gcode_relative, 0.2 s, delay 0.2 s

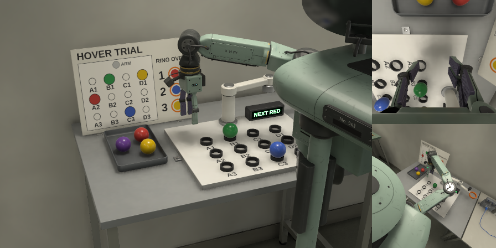R 736 84 106, -1 0 -100, 99 -16 -1, 67. Base. Camera -524 773 789, 79 -42 -45, -48 -88 -2

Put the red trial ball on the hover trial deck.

G91 G1 X24.0 Y38.1 Z-2.2
